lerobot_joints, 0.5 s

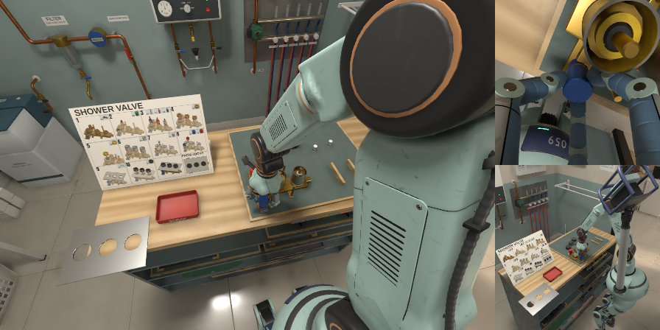R joints -6 14 129 -1 30 103, 346 39 73, -1 0 -100, -10 -100 0, 24, tips 0 -20 146, 19 9 146, -17 11 146. Torso joints 285. Base. Head -17 52. Camera 44 188 669, 59 -18 -78, -30 -96 0
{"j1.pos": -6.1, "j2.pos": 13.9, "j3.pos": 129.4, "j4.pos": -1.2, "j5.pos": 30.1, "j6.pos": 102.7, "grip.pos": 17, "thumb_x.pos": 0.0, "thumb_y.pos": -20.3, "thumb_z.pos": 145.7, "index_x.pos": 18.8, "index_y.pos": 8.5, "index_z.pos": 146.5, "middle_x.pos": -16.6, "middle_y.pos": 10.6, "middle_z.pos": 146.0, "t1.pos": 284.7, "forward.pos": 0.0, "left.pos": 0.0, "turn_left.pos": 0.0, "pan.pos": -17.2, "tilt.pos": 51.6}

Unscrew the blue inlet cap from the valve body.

{"j1.pos": -6.0, "j2.pos": 13.5, "j3.pos": 129.3, "j4.pos": -1.0, "j5.pos": 30.5, "j6.pos": 102.4, "grip.pos": 23, "thumb_x.pos": 0.0, "thumb_y.pos": -25.1, "thumb_z.pos": 146.1, "index_x.pos": 23.0, "index_y.pos": 10.9, "index_z.pos": 146.9, "middle_x.pos": -20.7, "middle_y.pos": 12.9, "middle_z.pos": 146.4, "t1.pos": 284.9, "forward.pos": -0.1, "left.pos": 0.1, "turn_left.pos": 0.0, "pan.pos": -17.2, "tilt.pos": 51.6}
